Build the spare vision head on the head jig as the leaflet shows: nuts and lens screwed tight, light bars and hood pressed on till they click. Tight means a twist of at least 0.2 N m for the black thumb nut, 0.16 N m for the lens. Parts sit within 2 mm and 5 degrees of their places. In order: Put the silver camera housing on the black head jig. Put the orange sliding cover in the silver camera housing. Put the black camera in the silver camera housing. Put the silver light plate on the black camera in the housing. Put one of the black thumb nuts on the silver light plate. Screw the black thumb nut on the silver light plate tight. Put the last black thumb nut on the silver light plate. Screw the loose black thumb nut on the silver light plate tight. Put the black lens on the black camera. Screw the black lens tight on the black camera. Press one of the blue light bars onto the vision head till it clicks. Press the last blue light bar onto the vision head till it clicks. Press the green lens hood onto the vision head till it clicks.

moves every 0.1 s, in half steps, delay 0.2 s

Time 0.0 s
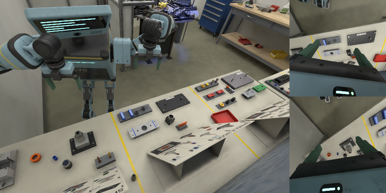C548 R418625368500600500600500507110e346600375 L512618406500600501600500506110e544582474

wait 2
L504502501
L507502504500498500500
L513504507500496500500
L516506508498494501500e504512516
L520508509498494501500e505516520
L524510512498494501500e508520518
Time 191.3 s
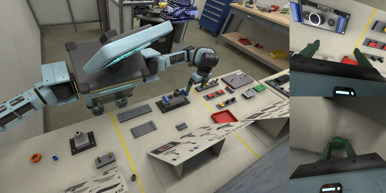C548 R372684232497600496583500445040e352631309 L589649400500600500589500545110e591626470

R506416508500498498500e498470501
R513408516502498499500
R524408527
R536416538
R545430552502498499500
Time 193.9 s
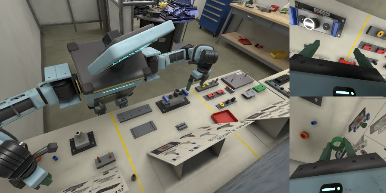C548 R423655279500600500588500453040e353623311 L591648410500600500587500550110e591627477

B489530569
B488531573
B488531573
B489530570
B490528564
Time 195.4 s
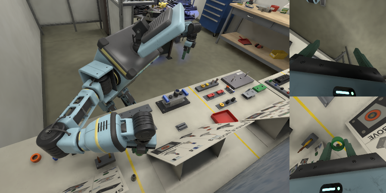C548 R507655307500600500600500499040e432623303 L596648500500600500554500584110e563627562

hold
R517496529
R538490561
R551488583498498500500
R556486590498498500500
R557486593498498500500e590480496
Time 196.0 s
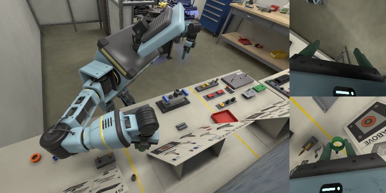C548 R511654314500600500600500499040e437623302 L596648501500600500554500584110e563627562

R559486595500498500500e596474503
R559488595500498500500e595472507
R557488595500498500500e597468516
R557484593e597456526
R557486593500498500500e597462533
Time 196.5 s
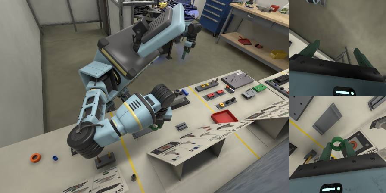C548 R526651339500600498600500501040e462617301 L596649501500600500554500584110e563627562

R559486593e599466541
R559488595498496500500e597472547
R557486595e594474554
R557486593e588476561
R557486593500498498500e582480566
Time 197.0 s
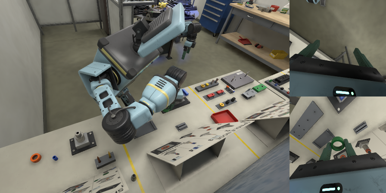C548 R542647365499600497600501503040e489607311 L596648501500600500554500584110e563627562

R557488595e579480573
R559492595498498500500e573478580
R557498593498498500500e569486585
R553510585
R544524571500498498500
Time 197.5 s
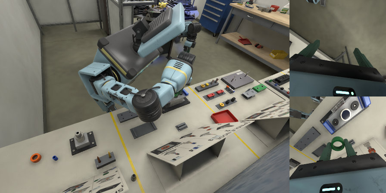C548 R557644390499600496600501504040e512601331 L596648501500600500554500584110e563627562

R525530541
R509530515
R502520500
hold
hold
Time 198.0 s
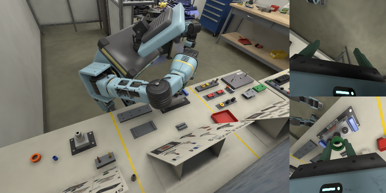C548 R566649406500600495600500505040e522603344 L596649501500600500554500584110e563627562

hold
hold
R495504495
R489508493
R493512494
R499516498
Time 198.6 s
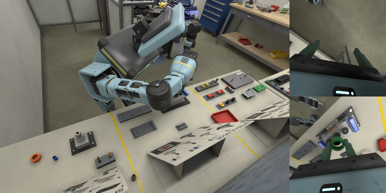C548 R566651405500600495600500506040e522604344 L596649501500600500554500584110e563627562

R500516500
R500516500
R500514500
R500512500
R500512500
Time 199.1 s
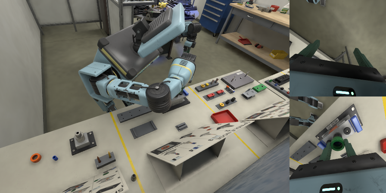C548 R565655405500600495600500506040e522606342 L596649501500600500554500584110e563627562

hold
hold
R500504500
R500498500
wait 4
R500498500500500500514
R500498500500500500510
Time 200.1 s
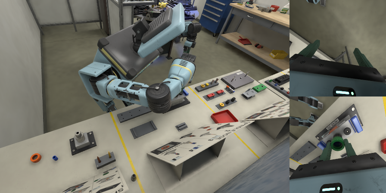C548 R565655405500600495600500506040e522606342 L596648501500600500554500584110e563627562

hold
hold
hold
hold
R499472498
R494446490
